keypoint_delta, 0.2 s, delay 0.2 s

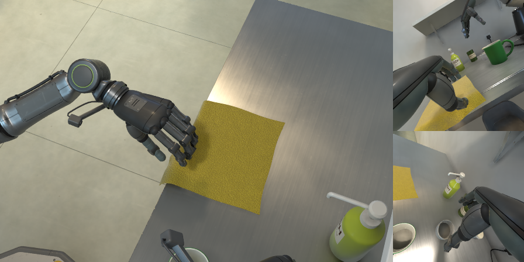R 73 745 135, 0 100 0, 93 0 38, 114, tips 18 -13 147, 25 124 148, 5 125 149, -15 125 145, -33 123 122. L -85 913 453, 47 79 -39, -70 60 38, 59, tips 18 -17 148, 25 -94 149, 5 -94 149, -15 -95 145, -33 -97 130. Camera 965, -3 87 49, 100 3 0

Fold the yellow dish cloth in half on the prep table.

R500500500500501500501500500 L450565506568459471535432496t500498500i500501500m500501500r500502500l500501500
